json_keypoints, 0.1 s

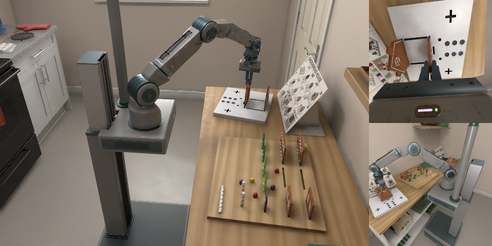R 544 423 158, 0 0 -100, -97 24 0, 6. Base. Camera 395 -1271 984, -10 83 -55, 99 11 -1
{"arm": {"points": [543.8, 422.3, 278.3, 556.7, 419.6, 158.3, 531.2, 425.9, 158.3]}, "base": [0.0, 0.0, 0.000]}

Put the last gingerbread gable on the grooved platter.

{"arm": {"points": [543.9, 422.5, 277.1, 555.1, 419.4, 157.1, 531.8, 424.9, 157.2]}, "base": [-0.1, 0.0, 0.000]}
